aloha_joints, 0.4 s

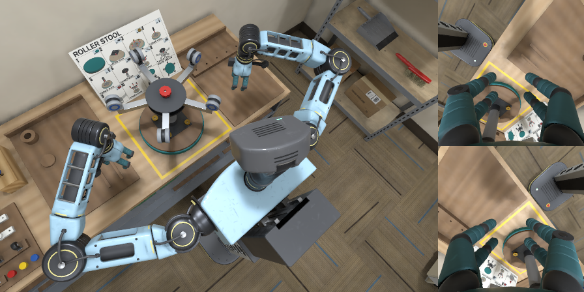R joints 121 68 -102 118 -72 99 91, 398 -269 1046, 0 0 -100, -75 66 -1, 47, tips 18 -31 131, 19 32 131, -19 31 131, -19 -31 131. L joints 100 68 -78 117 -77 106 90, 400 270 1047, 0 0 -100, 78 63 0, 45, tips 18 30 131, 19 -31 131, -19 -31 131, -19 31 131. Torso joints 660. Base. Camera 36 217 1861, 22 -29 -93, -63 -77 9
[1.743, 1.187, -1.367, 2.047, -1.341, 1.859, 1.579, 0.40, 0.018, 0.030, 0.131, 0.019, -0.031, 0.131, -0.019, -0.031, 0.131, -0.019, 0.031, 0.131, 2.114, 1.192, -1.783, 2.062, -1.263, 1.735, 1.595, 0.42, 0.018, -0.031, 0.131, 0.019, 0.032, 0.131, -0.019, 0.031, 0.131, -0.019, -0.031, 0.131, 0.660, 0.000, 0.000, 0.000]

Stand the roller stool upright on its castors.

[1.739, 1.182, -1.354, 2.042, -1.337, 1.868, 1.581, 0.40, 0.019, 0.030, 0.131, 0.019, -0.031, 0.131, -0.019, -0.030, 0.131, -0.019, 0.031, 0.131, 2.112, 1.190, -1.771, 2.057, -1.259, 1.743, 1.595, 0.42, 0.018, -0.030, 0.131, 0.019, 0.032, 0.131, -0.019, 0.030, 0.131, -0.019, -0.031, 0.131, 0.617, 0.000, 0.000, -0.001]
